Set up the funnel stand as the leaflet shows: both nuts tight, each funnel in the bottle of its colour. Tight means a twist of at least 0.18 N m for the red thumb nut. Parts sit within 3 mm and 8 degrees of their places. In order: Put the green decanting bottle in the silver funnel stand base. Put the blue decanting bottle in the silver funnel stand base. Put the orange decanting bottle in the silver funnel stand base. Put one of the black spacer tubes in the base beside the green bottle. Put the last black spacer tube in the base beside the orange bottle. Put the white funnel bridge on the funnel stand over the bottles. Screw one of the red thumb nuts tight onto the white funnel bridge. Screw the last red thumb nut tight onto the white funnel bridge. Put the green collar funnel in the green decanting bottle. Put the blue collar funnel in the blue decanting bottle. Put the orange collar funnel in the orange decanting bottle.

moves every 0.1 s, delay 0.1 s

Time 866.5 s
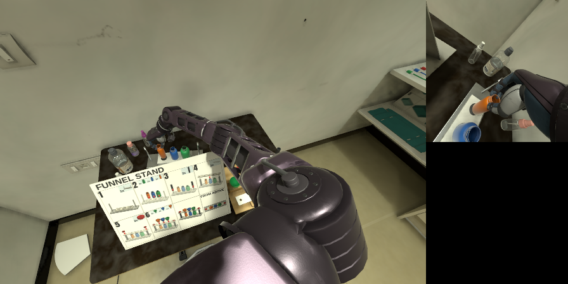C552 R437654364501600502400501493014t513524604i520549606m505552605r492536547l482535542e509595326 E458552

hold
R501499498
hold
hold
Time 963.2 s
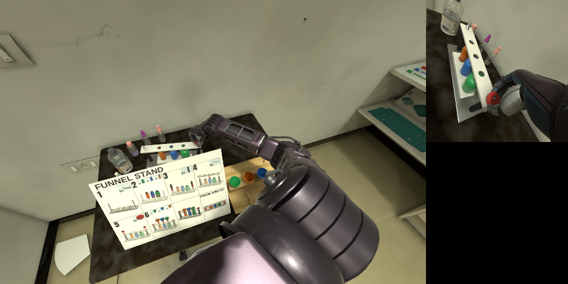C552 R481653370501600501427500569022t512521604i520556605m505555605r491535548l482535543e553602316 E458552

R498500498500476499500t500499500i500501500m500501500r500499500
R498500498499459500500t500497500i500503500m500503500r500499501
R500500500499450500500t501496500i500505500m500505500
R500499501500448500500t501502500i500498500m500501500r500499506l500498505
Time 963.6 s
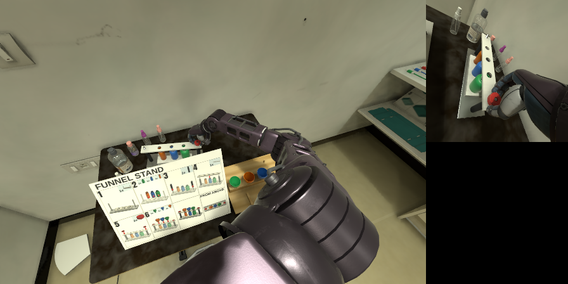C552 R480654370502600500407502536027t512518605i520558605m505557605r491535548l482535543e553597320 E458552

R500499501500447501500t501509499i500497500m500496500r500499507l500498507
R499499499500446501500t502518496i499492499m500491498r500500504l500499504
R498498498500463501500t500503500i500499500m501500500r500500503l501500503e466491515
R498498498500486500500t500509498i499495499m500498499r500500501l501500500
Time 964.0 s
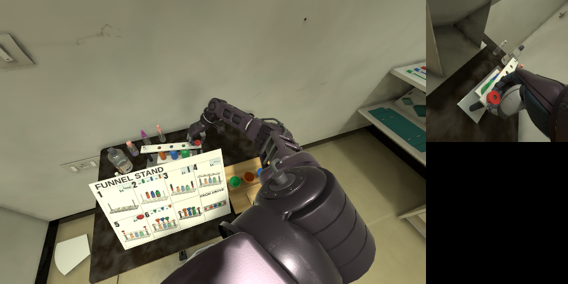C552 R481653370500600502407500464022t513521605i520557605m505555605r492534554l482533548e538593328 E458552

R500499498500515499500t501518495i499492498m500495498r500500498l500501498
R501500498500538499500t500517495i499493498l500500498
R501500498500552499500i499493498m500495498l501500498
R499499497500556500500t502513497m500495499r500500498l501501498e535509480
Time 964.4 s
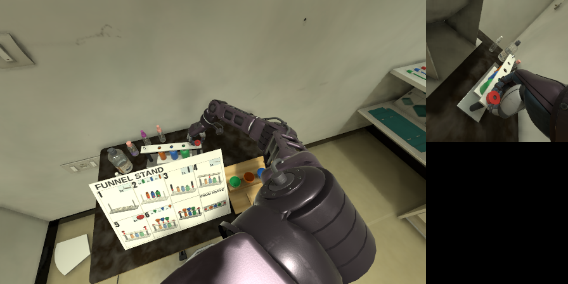C552 R481654370502600501400502503020t511523604i520557605m505555604r492534552l482533547e548593325 E458552

R498499497501555501500t503511498i499493499m500496499r500500498l501501498e520523473
R498499498501554501500t503509498i500495499l500500499
R499499499501538501500t502505499i500499500m500499500r500500501
R499499499501515501500t501500500i500502500m500501500l500499501
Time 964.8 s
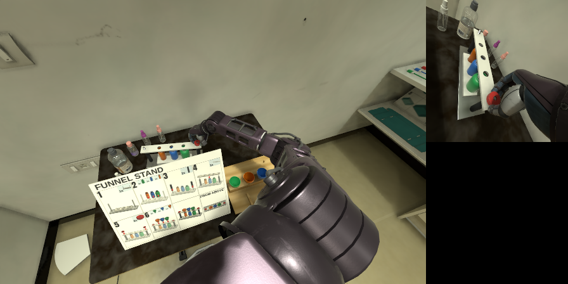C552 R481653370502600500421501562021t509522604i520556605m505555605r492534550l482534545e553600318 E458552

R499499499500486500500t501498500i500504500m500503500e502494505
R500499499500463499500t502497500i500506500m500505500
R500499500500451499500t503495500i500504500m500506500r500500502l500500501
R500499501500447500500t503499500i500500501m500502500r500500504l500500503
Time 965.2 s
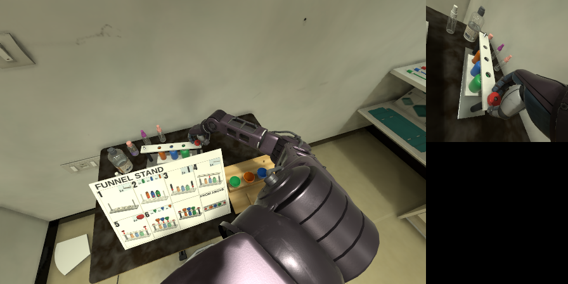C552 R481653370502600501409502541029t510519605i520561605m505559605r492534552l482533546e553599319 E458552

R499499500500446501500t502505500i500495500m500495500l500500504
R498499499500445501500i500494500m500495500
R499498499500459501500t501502500i500498500m500498500e463489517
R499498499t501506498i499496499m500499499r500500499
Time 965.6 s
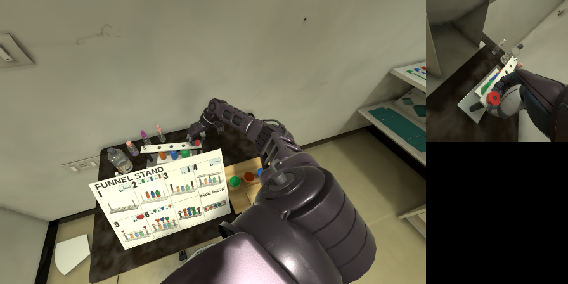C552 R481653370500600502405501469024t513520605i520557606m505557605r492534556l482533550e542595326 E458552

R500500499500510499500t500514496i499493498m500496498r500500497l500500498
R500501498500535499500t501517495i499491497m500494498l501500498
R501500498501550499500t501517495r500500497
R500500498500555500500i499491498l501500498e538507481
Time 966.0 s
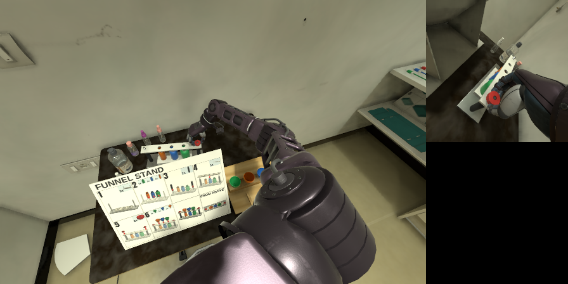C552 R481654370502600501400502499021t512523604i520556605m505555604r492534553l482533548e547594325 E458552

R498500498500555501500r500500498e524518476
R498500498501554501500t504515496i498492498r500500498l500500498
R498499499501542501500t503508498i499496499m500497499r500500499l500500499
Rt501500500i500501500m500499500r500500501l500500501
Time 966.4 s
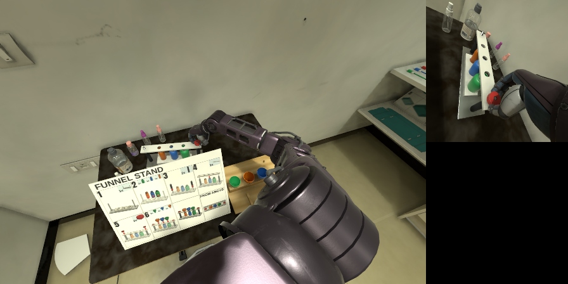C552 R481653370501600500422501563021t510522604i520556605m505556604r492534551l482533546e553601317 E458552

R499500499500494500500t501498500i500503500m500502500
R499500499500469499500t501497500i500505500m500505500e500486513
R500500500500454499500t501497500i500505500
R500499501501448500500
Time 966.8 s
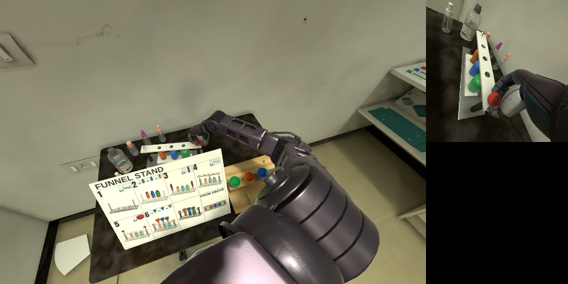C552 R481653370502600500411501545028t511519604i520559605m505559604r492534552l482533547e553599318 E458552

R500499501500447500500t502502500i500499500m500501501r500500504l500500503
R499499499500445501500t503510499i499495499m500497500r500500503l500500502
R499498498500453501500t502505500i500495500m500496500r500500503l500500502
Rt501500500i500498500m500498500e476491512
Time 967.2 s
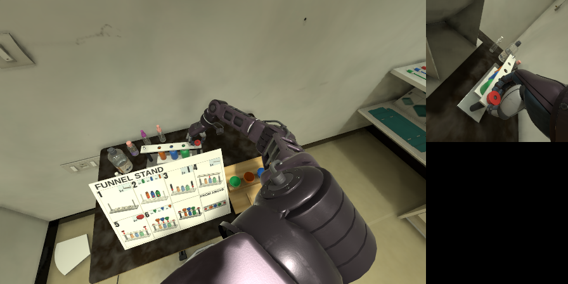C552 R481653370500600502405500468024t513521604i520558605m505558605r492533555l482533550e539594327 E458552

R499499498500501499500t500508498i500497499m500498499r500500499l500500499
R500500499500528499500t500517495i499493498m500494498r500500497l500500498
R501500499500546499500t500514497i499495499m500496499l501500498
R500500498500554500500t502513497i499495499r500500497l501500498
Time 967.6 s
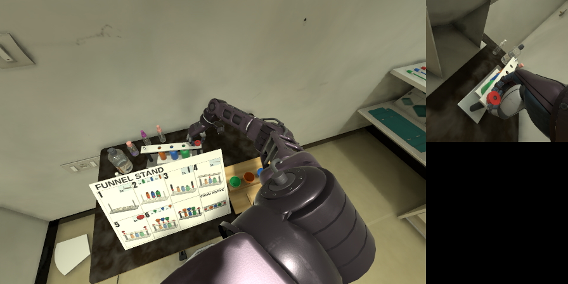C552 R481654370501600501401502484021t512523604i520557605m505556604r492533553l482533548e542594327 E458552

R498500498500555501500t503514496i499493498m499495498l501500498e528513479
R498500498500554501500t503515496i499492498r500500498l500500498e514523475
R498499499500548501500t504517495m500494498r500500498l500500498
R498499499501530500500r500500498l500500498
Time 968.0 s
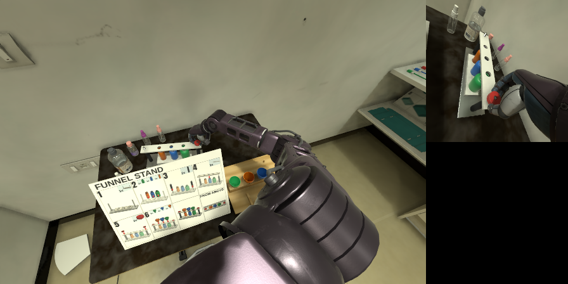C552 R481654370502600500416501555021t511523604i520557605m505556604r492533551l482533546e553598319 E458552

Rt505516495m500495498r500500498
Rt505515495i499494498r500501498l500501498
Rt505514496m500496498
R499500499i499495499
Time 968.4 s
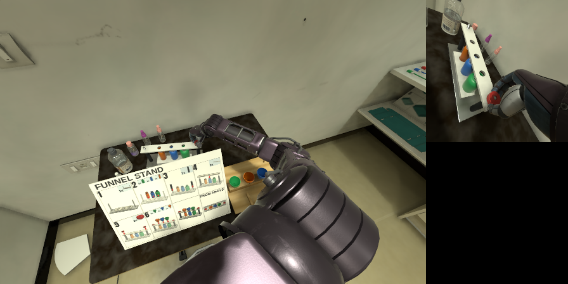C552 R481654370502600501427501569021t512523604i520556605m505556604r492534548l482534544e553602315 E458552

Rt505514496r499501499l500501499
hold
hold
hold
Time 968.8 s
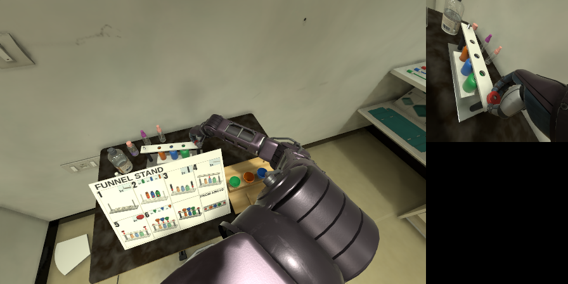C552 R481654370502600501427501569021t512523604i520557605m505556604r491535547l482535543e553602315 E458552

R498499499500498500500t502507498i499497499m500498499
R498499500500493500500t499500500i500499500m500500501
R498500499499477500500t500498500i500502500m500502500
R499500499499460499500t500497500i500505500m500504500
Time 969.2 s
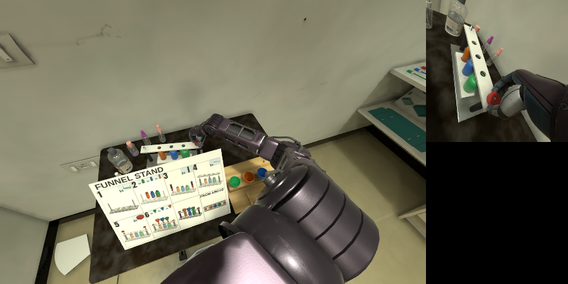C552 R480653370501600501419501559024t512520604i520557605m505557604r491535547l482535543e553600317 E458552

R500500501500450499500i500504500m500504500
R500499501500447500500t501500500i500497500m500498501r500499506l500498505
R500499500499445501500t501510499i500496500m500497500r500499508l501498507
R499499499499446501500t502522494i499491498m500491497r500500504l501499504
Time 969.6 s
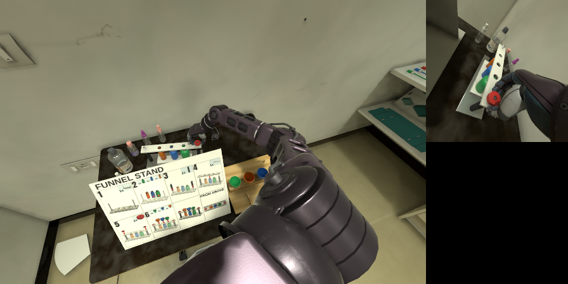C552 R481654370501600502400501492025t513521604i520558605m505558605r491534552l482533547e545595325 E458552

R498498498500463501500t500501500i500499500m500499500r500500503l500500503
R498498498500486500500t500510498i499493499m500495499r500500501l500500501e486493508
R499499498500515499500t501521493i499488497m500490497r500500498l500500498
R500499498500539499500t501525491l501500498
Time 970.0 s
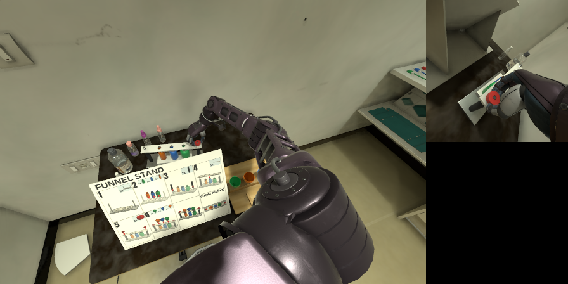C552 R481654370501600502405501469021t513522604i520556605m505555604r491534554l482533549e540593328 E458552

R501500498500552500500t502523492i499489497l501500498
R499500497500555501500t503519494i499491498m499493498r500500498l501501498e534509481
R498499497500555501500t504515496i498492498m499494498r500500498l500500498e521519477
R498499498500553501500t504512497i499494499m500495499
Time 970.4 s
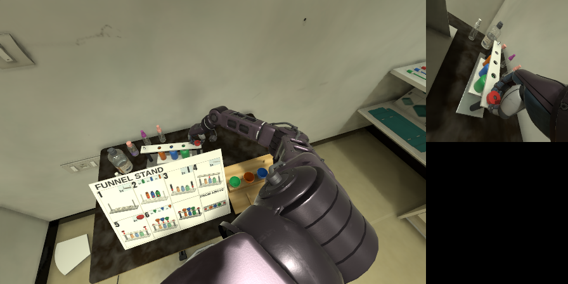C552 R481654370502600501408502539020t510523604i520556605m505555605r492534551l483533546e553597320 E458552

R498499499500538501500t503506499i500498499m500498499
R498499499501517500500t501500500i501501500m501500500r500500501l500500501
R498500499500488499500t501499500i500503500m500502500
R499500499500465499500t501497500i500505500m500504500
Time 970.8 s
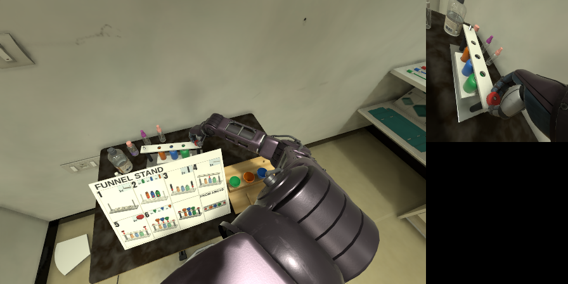C552 R481653370501600500424501566023t509520604i521556605m505556605r492534551l482533546e553601317 E458552

R500500500500452500500t502496500i500505500m500506500r500500502l500500501e492484517
R501499501500448500500t503496500i500504500r500500503l500500501
R500499500500446501500t503505500i499498500m500498500r500500504l500500503
R499499499500445501500t503517497i499492499m500491498r500500501l501500502
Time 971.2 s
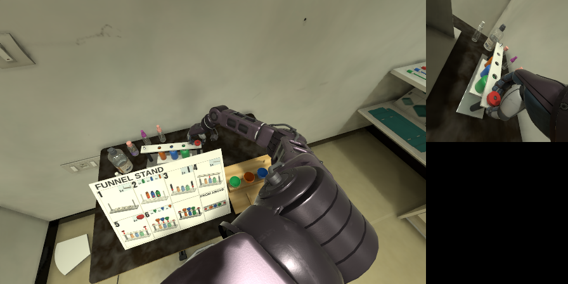C552 R481654370502600501400502498031t512517604i520561605m505561605r492534554l482533548e547595324 E458552

R498499498500456501500t501506500i500495500m500496500r500500501l501500502
Ri500499500
R499499498500506499500t500513496i499495499m500497499r500500499l500500499e507498500
R500500498500533499500t501524491i498490497m500491496r500500497l500500498
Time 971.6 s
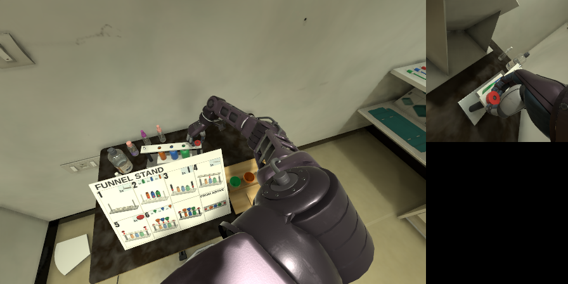C552 R481654370500600502406501465023t514521605i520557605m505556605r492534555l482533549e539594327 E458552

R501500498500549499500t501523492
R500500498500553500500t503520494m500492498r500500498l501500498
R499499498500553501500t503517495m499493498r500500498l501500498e525513479
R498500498501553501500t504516495i499492498r500500498
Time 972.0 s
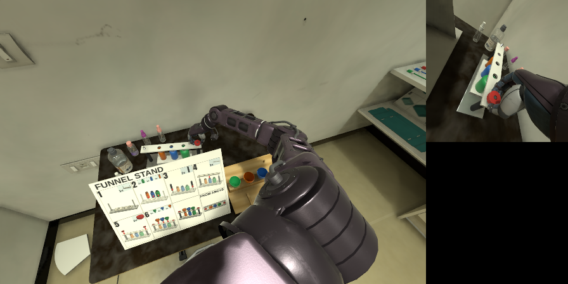C552 R481654370502600500405502532021t511523604i520557605m505555604r492533552l483533547e552595322 E458552

R498499499501545501500t503510498i500495499m500496499r500500499
R498499499501526500500t501502500i500499500m501499500r500500501l500500501
R498500499501500500500t500499500i500502500m501502500
R499500499500474499500t501497500i500505500m500504500
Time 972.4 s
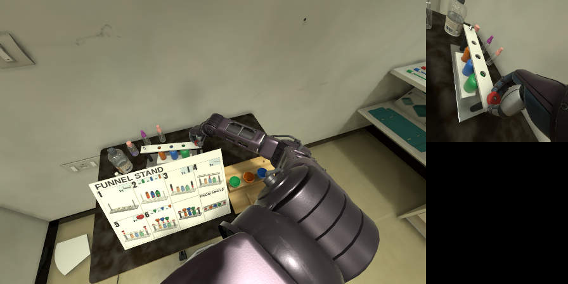C552 R481654370501600500425501566023t510521605i520557605m505556605r492533551l483533546e553601317 E458552

R500500499500457499500t501497500i500506500m500505500
R501500501500450500500i500502500
R500500502500448500500t501504500i500496500m500496500r500500504l500500503
R499499501500446501500i500496501m500496501
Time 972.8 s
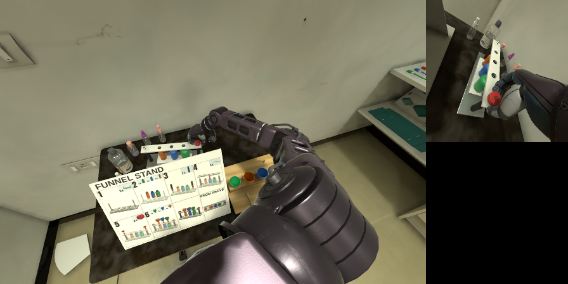C552 R481654370502600501400502507028t511519605i520560605m505560605r492533553l482533548e548595324 E458552

R498498499500446501500t501506500i500492501m500496501
R498498498500462501500t501501500i500495500m500495500e464491515
R499498498500484500500t500505499i500497499m500497499
Rt501520494i499493497m500493497r500500498l500500499
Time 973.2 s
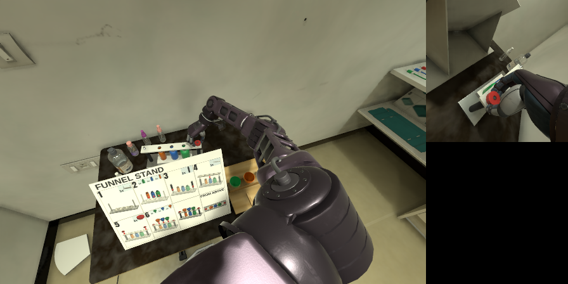C552 R481654370500600502410500457023t513520605i520556606m505554605r492533556l482533550e536592329 E458552

Rt502531488i498488496m499489495l500500498
Rt503533485i498485494m499487493r500500497
Ri498483494m499485493l501500498
Rr500500498l501500498
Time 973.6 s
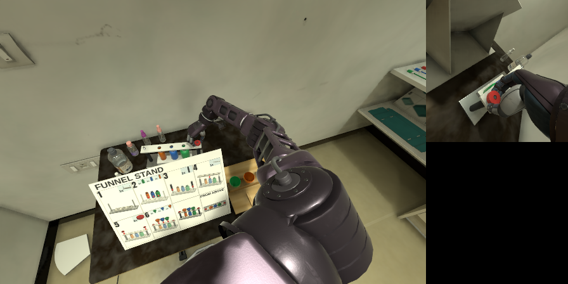C552 R481654370500600502410501457019t512524604i520556605m505554605r492533553l482533548e536592329 E458552

R499498498500504500500r500500498
R499498498500513500500t504531486m500486494r500500498l500500498
R500498498500521500500
R500498498500525500500t505529488i497485495m500488495r500500498l500500498
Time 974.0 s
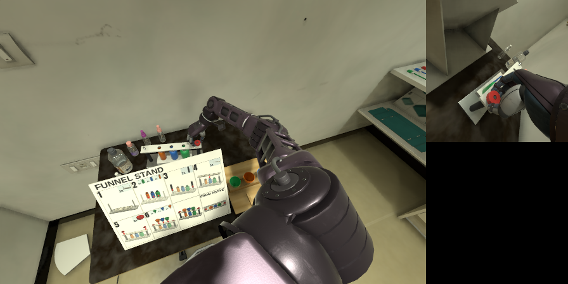C552 R481654370501600501404501471018t510524604i521556605m504553605r492533551l482533545e540593327 E458552

R499498498500525500500t505526490i497486496m501489496r500500498e525498494
R499498498500525500500t506526490i497487496l500501498
R499499498500525500500t506523492i497489497m501491496r500501499
R499499498500525501500t507524491
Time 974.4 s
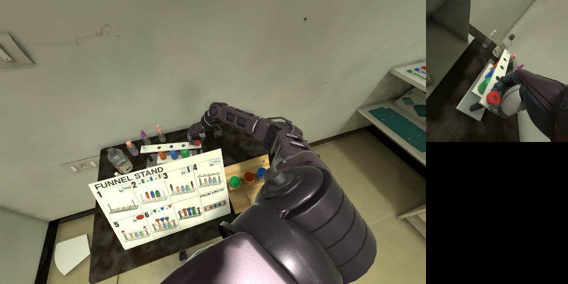C552 R481654370501600501400501506019t510523604i520555605m506554605r492533549l482534543e549592325 E458552

R499498498501524501500r499501499l500501499
R499498498501525500500r499501499
R498498498500525500500i498488496m499490496
R498498498500525500500r500501499
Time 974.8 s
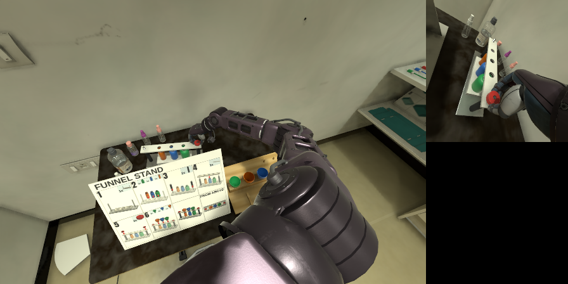C552 R481654370501600501408501539019t511523604i520556605m505554605r491535547l482535543e554592323 E458552

R498498498500525500500
R498498498500525500500
R498498498500521500500
R498498499501512500500
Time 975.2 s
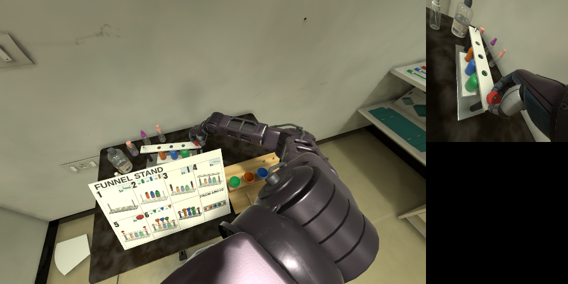C552 R481654370501600500425501566019t510523604i520556605m505554605r492535547l482535542e555595321 E458552

Rt508525491r500501500
hold
hold
R499499499
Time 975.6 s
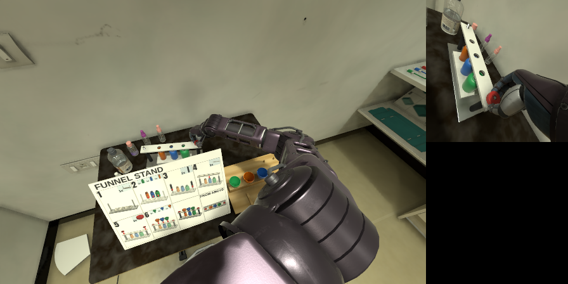C552 R481654370501600501427501569019t511523604i520556605m505553605r492536547l482535542e555596320 E458552

hold
hold
hold
R498499498500499500500t504517495i499492498m500494498
R497499498500498500500t501504499i500498499m500499499
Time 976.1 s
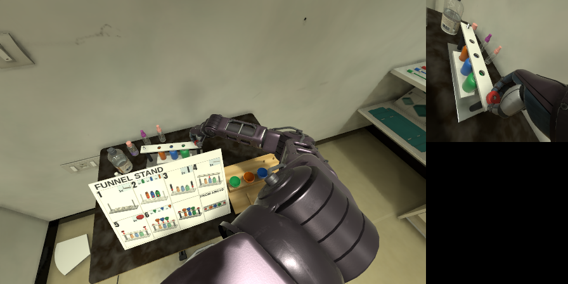C552 R481654370501600501427500569019t511523604i520556605m505553605r492536547l482535542e555595320 E458552

R497499498500497500500t500499500i500502500m500501500
R498499498500494499500t500497500i500504500m500503500
R498499498500481499500t501494500i500507500m500506500r500500501l500500501
R500500499500466499500t502494500i500505500m501508500r500500503l501498502
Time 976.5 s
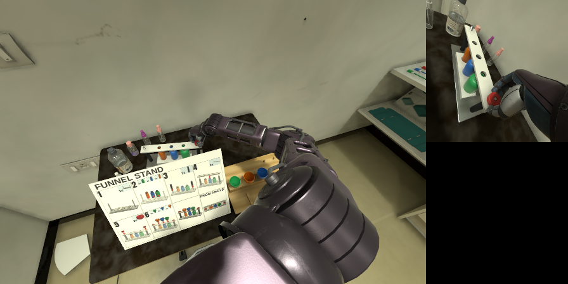C552 R480653370502600501419501559028t511518605i520560605m504557605r492536547l482535543e555594322 E458552

R502500501500457499500t502496500r500499503l500499503
R502500502500454500500t501499500m501503500r500498505l501498504
R500499501500453501500t501508500i500495500m500495500r500498506l500499506
R498499499499450501500t500507500m500495500
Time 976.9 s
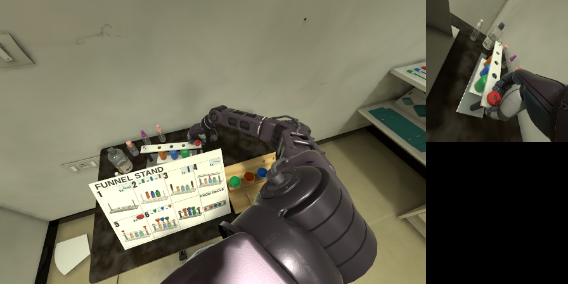C552 R481654370502600501400502503033t512516605i520561605m505562605r492534553l482532548e549591326 E458552

R498498499500449501500t500508500i500490500m500490500
R498498498500465501500t500505500i500495500m500495500
R499499498500486500500t500500499i500499500m500495500
Rt500508498i499496499m500498499
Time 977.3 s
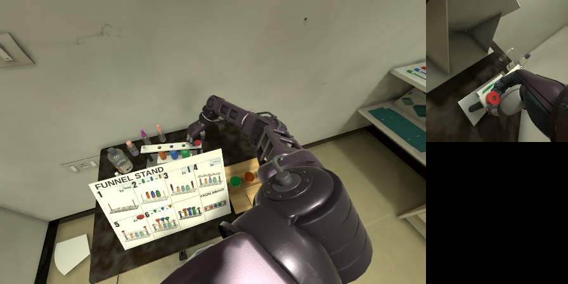C552 R481653370499600501410500457023t513520605i520556606m505555606r492534555l482532550e537591329 E458552

R501499498t501521494i498490497m500493497r500500498l500500498
Rt503532488i498484495m499488494l501500498
Rt504533486i498483494m499486493r500500497l501500498
Ri498482493m499485493l501500498
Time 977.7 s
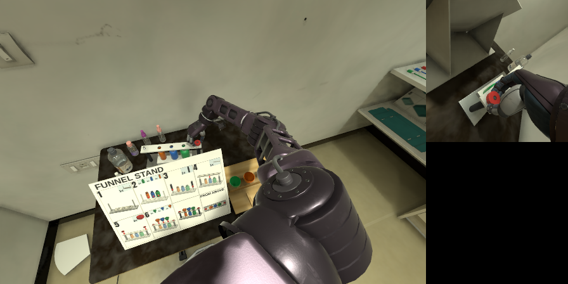C552 R481654369500600501410500457019t512523605i520556606m504554605r492534553l483532548e536591330 E458552

R500499498500505500500r500500498
R500499498500514500500t504531487i497482494m500487494r500500498l500500498
R500498498500522500500t504529488i496484494m501489495r500500498l500500498
R500498498500525500500t505527489i496485495m501490496r500500498
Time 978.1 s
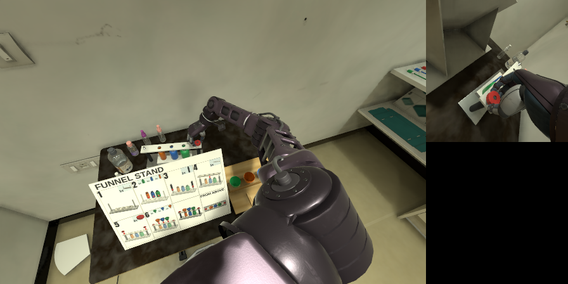C552 R481654370500600501404501473018t510523604i521555605m504553605r492533551l483533546e541591328 E458552

R499499498500525500500t507525491i497486496m501490496r500500498l500501498e524497495
R499499498501525500500t507524492i498487496m500490496r500501498
R500498498501525500500t507523492m500491496
R500498498500525500500t506522493i497488496l500501499
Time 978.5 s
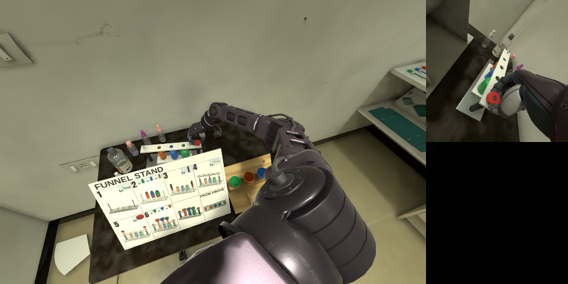C552 R481653370501600502400501502019t510523605i521555606m505553605r492534549l482533544e548590327 E458552

R499499498500525501500t506521493m500492497r499501499
R499499498500525501500t506520493
R499499498500525500500t507521493i498489496l500501499
R498499498500525500500
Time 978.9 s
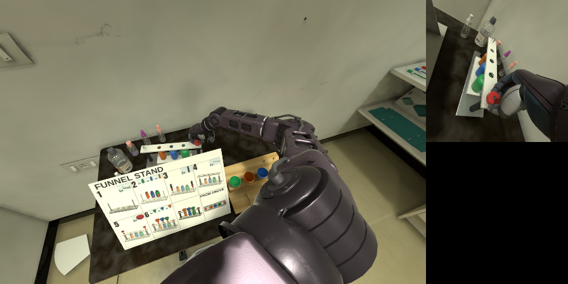C552 R481653370501600501408501540019t511522604i520555606m505553605r491535548l482535543e554589325 E458552

R498499498500525500500t507523492i498487496m500491496r500501499
R498499498500525500500t507525491i498486496
R498499498500520500500m500490496
R498499498501511500500i497486495
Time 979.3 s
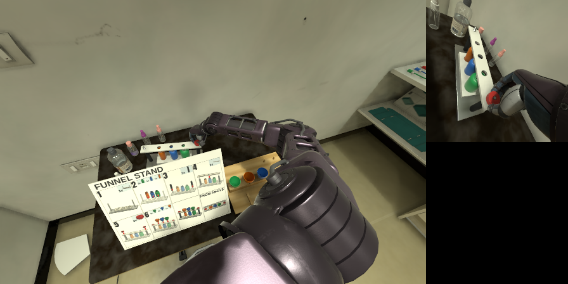C552 R481653370502600500423501564019t511522604i521555606m505553605r491536547l482535543e555591323 E458552

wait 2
Rt509524492i498487496m500491497
Rt507518494i499490497m500493497
R498499498500499500500t502506499i499497499m500498499
Rt500499500i499501500m500501500
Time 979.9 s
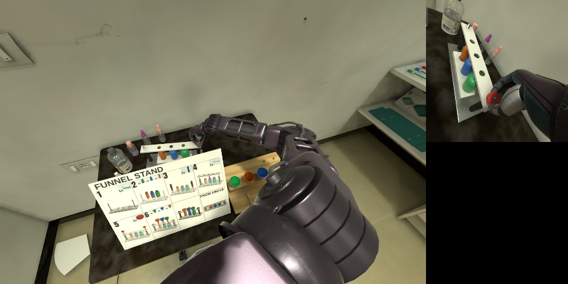C552 R481653370502600501427501568020t510522604i521555606m505553605r491536547l482535543e555592322 E458552

R498499498500498500500t500497500i499503500m500503500
R499499498500495500500t501496500i500505500m500505500
R499500498499482500500t502494500i500507500m500508500r500500503l500499503
R500500499499468499500t503496500i500505500r500499503
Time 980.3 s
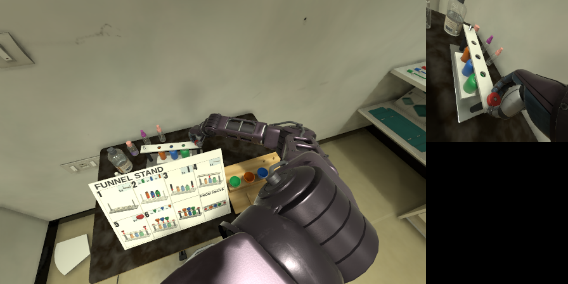C552 R481653370501600500423501564028t510518605i520559606m505558605r491536547l482535543e555591324 E458552

R501499501500460500500t502498500m501503500r500498506l501498505
R501499502501457500500t501501500r500500503l500500503
R500499501501456501500t500505500i500496500m500497500r500499505l500499504
R498499500500452501500t500506500i500494500m500495500
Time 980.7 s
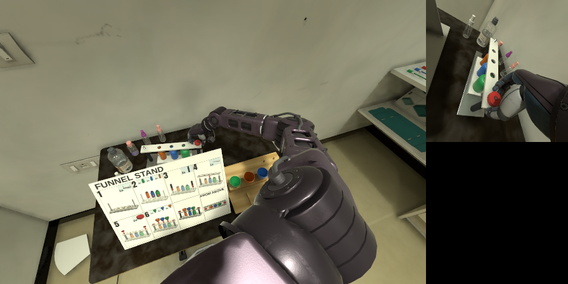C552 R481653370502600501401502515035t512516605i520563606m505563605r492534553l482534548e550588327 E458552

R498498499500448500500t500508500i500494500m500493500
R498498499500460500500t500505500i500493500
R499499498500481500500t500500499i500498500m500495500
R500499498t500503499i500497499m500499499
